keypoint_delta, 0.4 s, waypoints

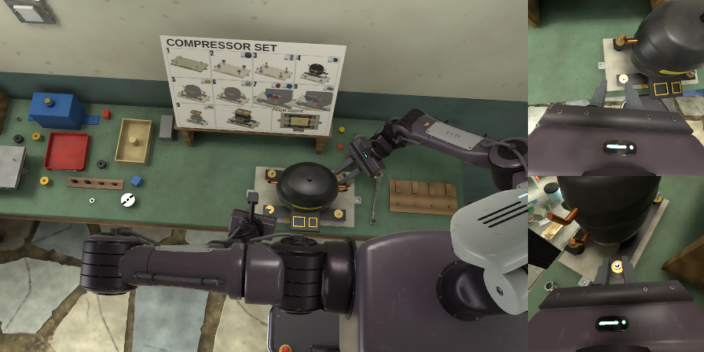R 226 1282 434, -65 67 -36, -49 -1 87, 21. L -14 1210 308, 13 82 56, 97 0 -23, 32. Base. Camera 1339, 0 95 32, 100 0 0

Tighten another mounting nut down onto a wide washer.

R492500512519500482509500475 L500500500 B500500500
